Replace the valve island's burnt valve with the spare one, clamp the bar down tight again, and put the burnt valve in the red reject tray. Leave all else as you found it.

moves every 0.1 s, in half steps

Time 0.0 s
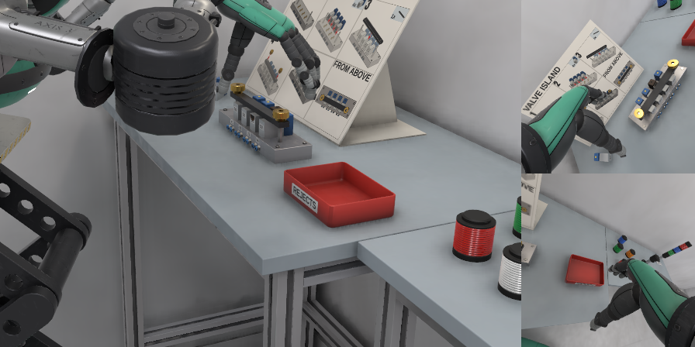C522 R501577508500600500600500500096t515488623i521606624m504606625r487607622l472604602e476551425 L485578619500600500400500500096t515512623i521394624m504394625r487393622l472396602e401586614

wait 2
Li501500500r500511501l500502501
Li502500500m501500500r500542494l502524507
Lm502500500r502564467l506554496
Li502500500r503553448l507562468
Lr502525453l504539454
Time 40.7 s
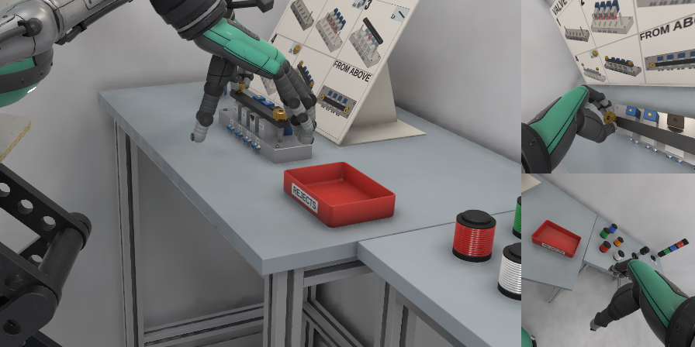C522 R496577460500600500598500517096t515488623i521606624m504606625r487607622l472604602e435543379 L489602608501600499466499406019t515469624i523437625m505435625r490457556l478458551e408540631

L499494506502440502500
L499494506502440502500
L499494504502440502500
L499494504502442502500
L497494505502442502500t504462481
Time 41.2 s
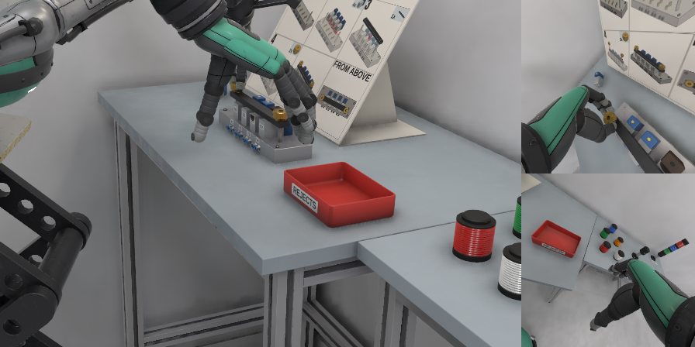C522 R496577460500600500598500517096t515488623i521606624m504606625r487607622l472604602e435543379 L490602608501600499518499402019t514469624i523437625m505434625r490457556l478458551e422543629

L497494505502452502500e535502491
L497494503502474502500
hold
L495494503502498502500
hold
hold
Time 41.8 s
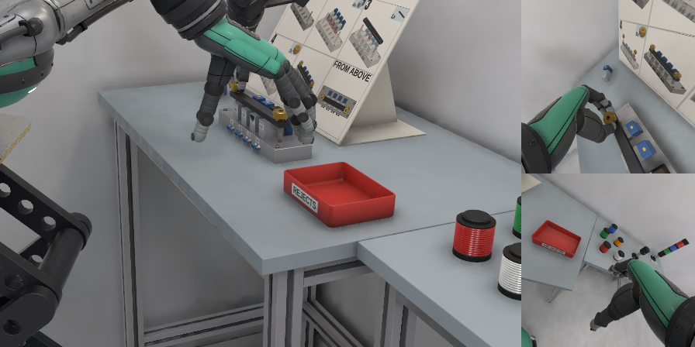C522 R496577460500600500598500517096t515488623i521606624m504606625r487607622l472604602e435543379 L490602609501600500535500406019t513469624i523437625m505434625r490457556l478458551e427543628

Lt503478492i499511496m501510496
Lt500498500i500501500m500501500
Lt500501500i500499500m500499500
Lt500501500i499498500m499498500
Lt500500499i499498500m500498500
Lt500500499i500497500m500497500
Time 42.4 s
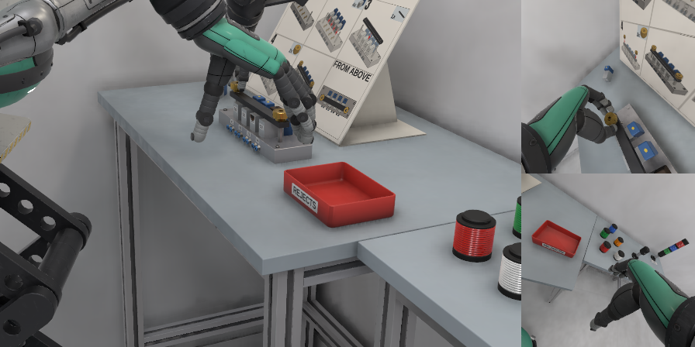C522 R496577460500600500598500517096t515488623i521606624m504606625r487607622l472604602e435543379 L489601609500600500535500406025t513474624i523435625m505432625r490457556l478458551e426543628

Lt501506499i500493500m500494500r500501502l500501501
Li501494500m501496500r500502506l501502505
Lt502505500m501499500r500501504l500501504
Lt501501501m501501500r501503504l501502506
L500500500500518500500t501499501r501502504
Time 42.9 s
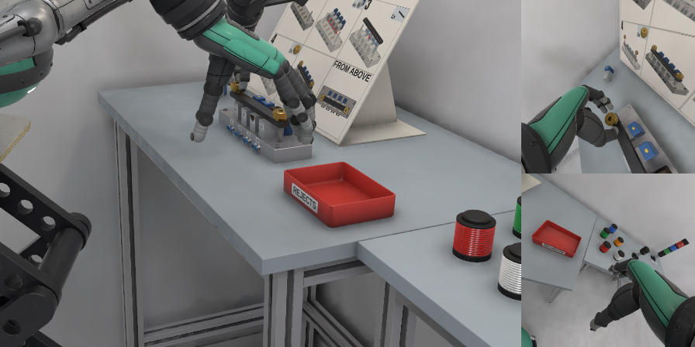C522 R496577460500600500598500517096t515488623i521606624m504606625r487607622l472604602e435543379 L489601609500600500535500406036t515479624i524428625m506428625r490459561l478460556e426543628

L500500500500554500500
L498500500500584500500r500500502l500500502
L496498499500594500500r499500502
L496498499500596500500
L498500498500598500500r500499502
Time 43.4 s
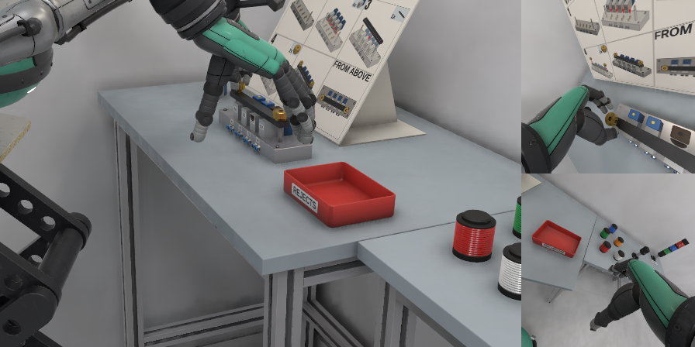C522 R496577460500600500598500517096t515488623i521606624m504606625r487607622l472604602e435543379 L489602609499600500468500405035t515478624i524428625m506429625r490461565l478461559e410541631

L498500500498598500500r500499501e397486495
L498498500498598498500
L498498500498596498500
L496500499498596500500e428486484
L498500502498594500500
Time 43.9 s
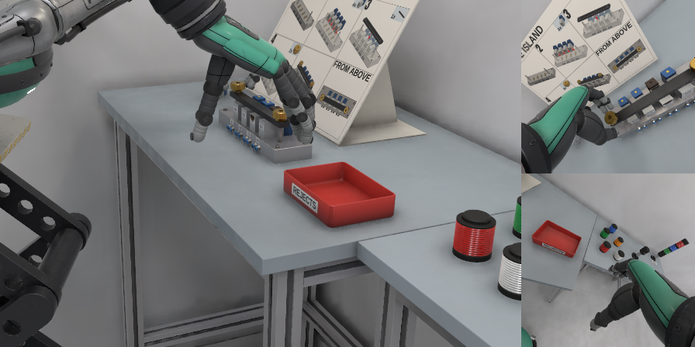C522 R496577460500600500598500517096t515488623i521606624m504606625r487607622l472604602e435543379 L488602608498600501407499464035t515478624i524428625m506429625r490460566l478461559e387537628

L500498502498586498500e475476490
L502498502498580498500
L502498502498576498500
L503498503498576498500
L502498502498580500500
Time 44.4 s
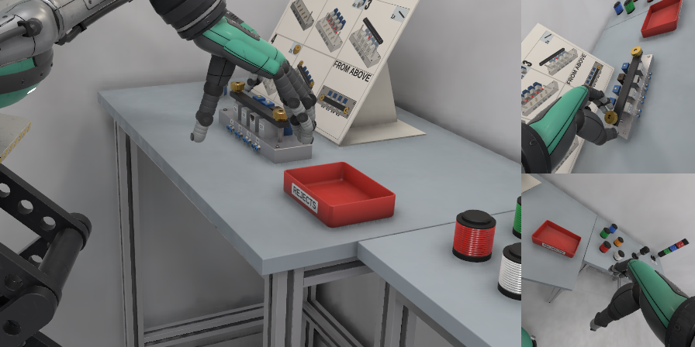C522 R496577460500600500598500517096t515488623i521606624m504606625r487607622l472604602e435543379 L488602609500600501407499536035t515478624i524428625m506429625r490460566l478461559e386534628

L502498502498588500500
L502498500498596500500
L502500500498598502500
L500500500500598502500
L500500500500596500500
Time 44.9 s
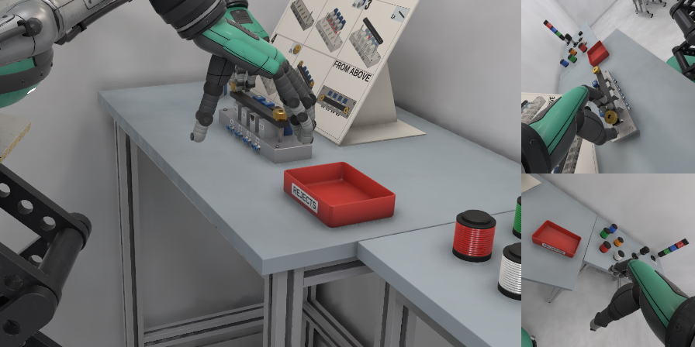C522 R496577460500600500598500517096t515488623i521606624m504606625r487607622l472604602e435543379 L489602609500600500464500593035t515478624i524428625m506429625r490460566l478461559e401539631

L500500500500596500500
L500500500500598502500
L502500500502598502500
L502502500502596502500e579506485
L500502502503596503500
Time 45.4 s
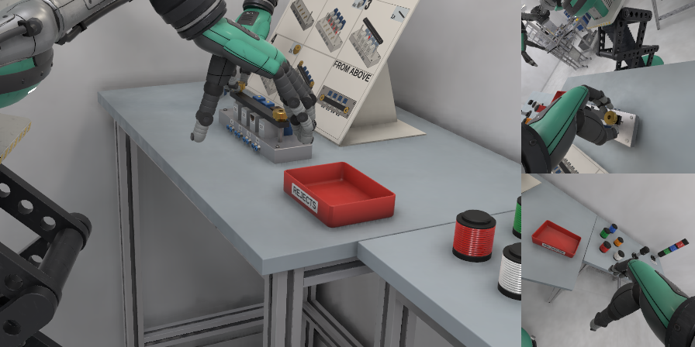C522 R496577460500600500598500517096t515488623i521606624m504606625r487607622l472604602e435543379 L489602609501600499548501588035t515478624i524428625m506429625r490460566l478461559e423542629

L500498502504598501500
L500500500502598500500
L502500500502596500500
L502500500503578503500e529492488
L500500500503542503500
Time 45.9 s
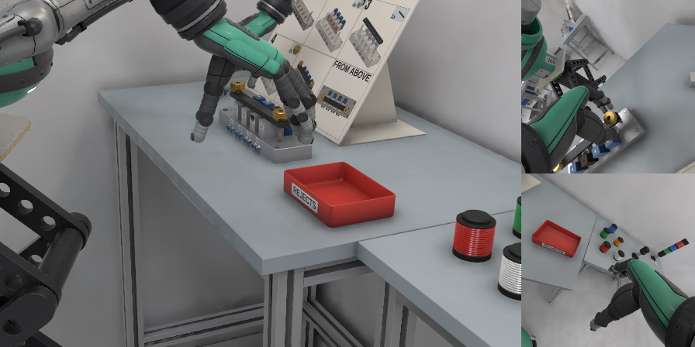C522 R496577460500600500598500517096t515488623i521606624m504606625r487607622l472604602e435543379 L489602609500600499597500524035t515478624i524428625m506429625r490460566l478461559e434543625

L500498502502514500500
L500500502
Lt500495500i500505500m500505500
hold
Lt500495500i500505500m500505500
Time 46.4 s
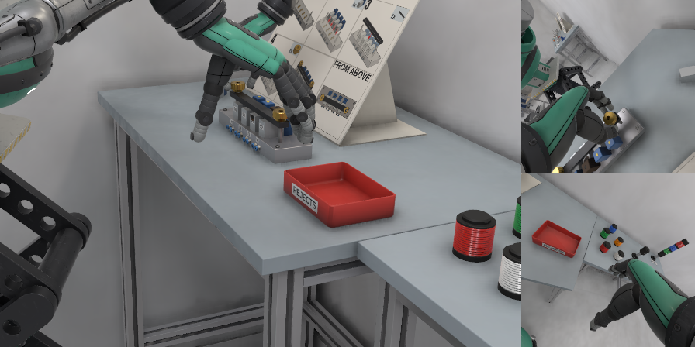C522 R496577460500600500598500517096t515488623i521606624m504606625r487607622l472604602e435543379 L489602610500600500598500518028t515475624i524432625m506432625r490460566l478461559e435542625

Lt500495500i500505500m500505500
Lt500496500i500505500m501500500
Lt500501500i500505500m500499500
Lt500494498i499503499m500504498
Lt502478493i498510497m499513496r500500498l501500498
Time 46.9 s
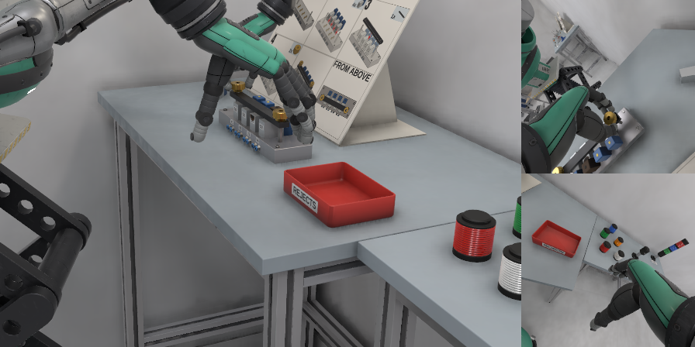C522 R496577460500600500598500517096t515488623i521606624m504606625r487607622l472604602e435543379 L489602609500600500598500518022t515472624i524436626m506433625r490460566l478461559e435542625

Lt503469488i498514495m499516494r500500497
Lt503471489i498514495l501499497
L500500500500488500500i498515495m500515494r500500497
L498500500500464500500r500500497l501500498
L498498500500444500500l500500498
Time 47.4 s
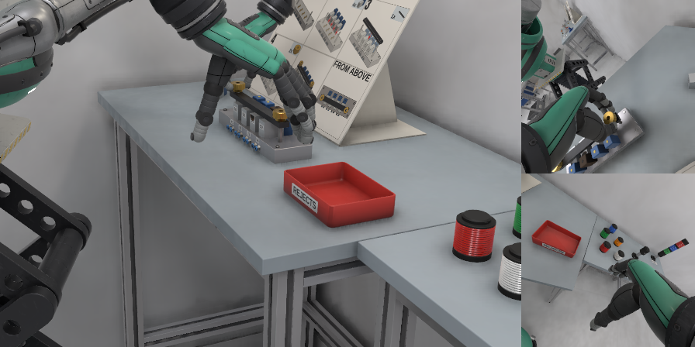C522 R496577460500600500598500517096t515488623i521606624m504606625r487607622l472604602e435543379 L489602610500600500594500534019t515470624i524438625m506434625r490460562l479460556e434542625

L500498500500436500500r500500497l500500498
L500500500500434500500
L500498498500434498500t503470487i497515494m499517493r500499497l500499498
L500498498500436498500t503467485i497517493m499519492l500499498
L500498498500436500500t502472489i497514495m499516494r500499498l500499498
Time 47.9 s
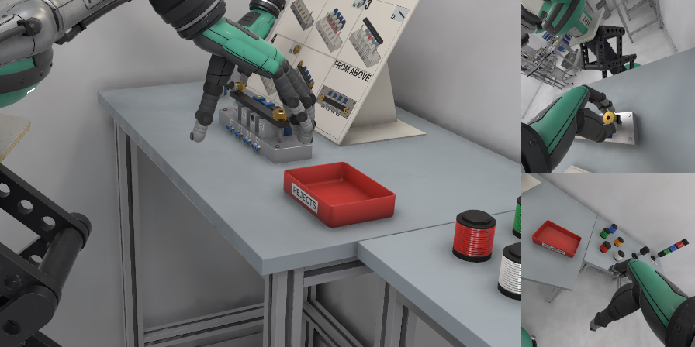C522 R496577460500600500598500517096t515488623i521606624m504606625r487607622l472604602e435543379 L488602609500600500559500581018t516469624i525438625m506434625r490459558l478459553e427542628

L502498498500436500500t503468486i497515494m499518492r500499498l500499498
L502498498500436498500t502472489i497513495m499516493
L502498500500436498500t503468486i496516494m499518492r500499499
L502498500498434498500t503465484i496518493m499519491r499499499
L502498500498434498500t504462481i496520492m500521490r499498499
